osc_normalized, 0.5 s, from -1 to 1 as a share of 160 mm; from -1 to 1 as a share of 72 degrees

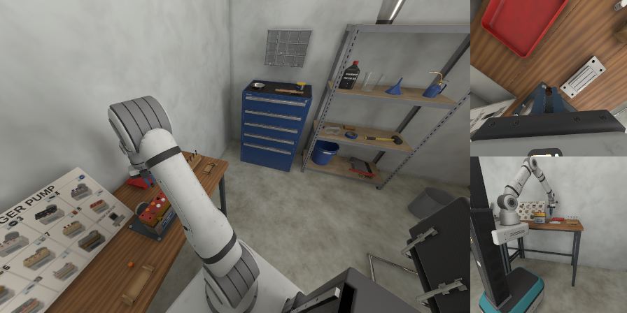R 615 -47 900, -1 0 -100, -38 -92 0, 12. Base. Head -51 40. Camera -22 84 1496, 48 -59 -64, -77 -63 0

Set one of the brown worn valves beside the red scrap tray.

[0.164, -0.024, -0.335, 0.000, 0.000, 0.000, 1.00, 0.000, 0.000, 0.000, 0.000, 0.000]
